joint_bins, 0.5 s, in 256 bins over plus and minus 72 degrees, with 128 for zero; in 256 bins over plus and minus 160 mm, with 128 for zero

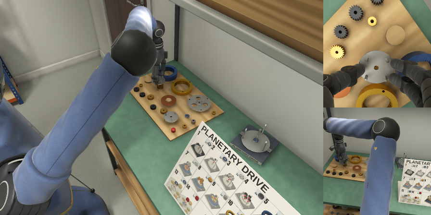R joints 134 3 -118 88 -67 44 125, 753 129 76, 1 0 -100, 67 74 1, 45, tips 0 -34 175, 15 34 177, -15 34 177. Torso joints 340. Base. Camera 293 -747 844, 34 62 -71, 87 -49 -2

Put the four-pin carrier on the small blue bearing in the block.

131 139 119 130 128 130 113 51 128 128 128 128 128 128 128 128 128 128 128 128 128
